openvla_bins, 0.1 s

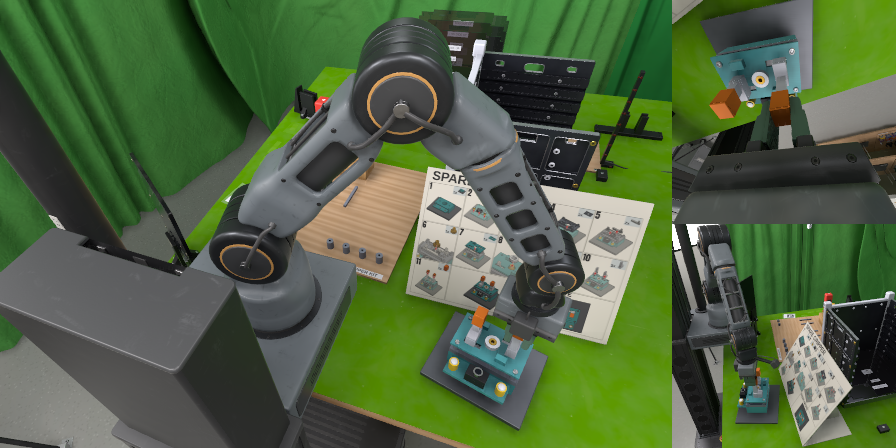R 309 184 727, 8 70 71, 83 35 -43, 18. Base. Camera 851, -7 -70 -71

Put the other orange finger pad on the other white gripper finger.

129 131 131 128 128 128 4 128 128 128
